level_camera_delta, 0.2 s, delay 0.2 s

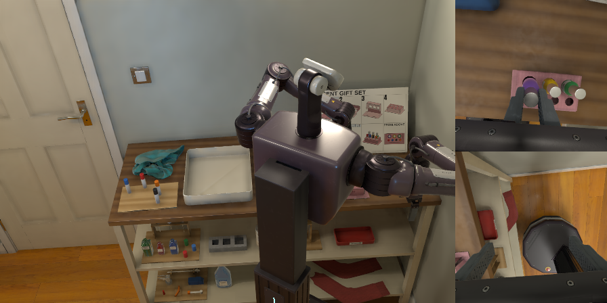R 555 1295 1205, 0 100 1, 0 1 -100, 110. L 341 1292 1473, 1 98 21, 100 -1 1, 19. Base. Camera 1440, -5 63 78, 100 9 0

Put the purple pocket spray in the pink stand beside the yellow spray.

R500500500500500500500 L499507500500500500491 B500500500
